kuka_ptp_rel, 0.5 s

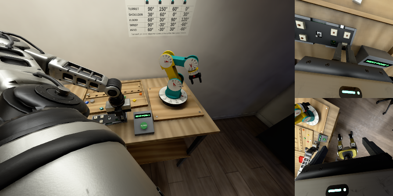R joints 156 -5 -140 46 -12 111 -146, 402 -41 536, 0 0 -100, 0 -100 0, 110. L joints 42 102 -76 135 71 -60 94, 228 380 33, 0 1 -100, 82 -57 0, 14. Torso joints 463. Base. Head 45 43. Camera 99 59 482, 52 52 -68, 71 -71 0

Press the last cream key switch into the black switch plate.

L: PTP_REL {A1 -0.02, A2 -0.02, A3 -0.05, A4 0.01, A5 -0.13, A6 0.08, A7 0.15}
L: GRIP(29.4)
